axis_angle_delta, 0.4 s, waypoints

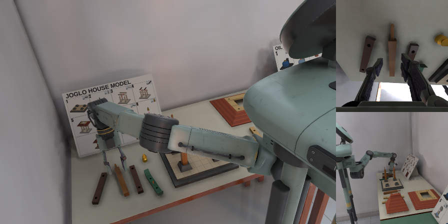R 658 406 56, -31 1 -95, -4 -100 0, 46. Base. Camera -144 483 768, 79 -32 -53, -43 -90 -10

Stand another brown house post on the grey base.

position: -1.1 0.0 -3.0; rotation: -0.23 -0.91 -0.33 0.2; gripper: 0.6
base: 0.0 0.0 0.0
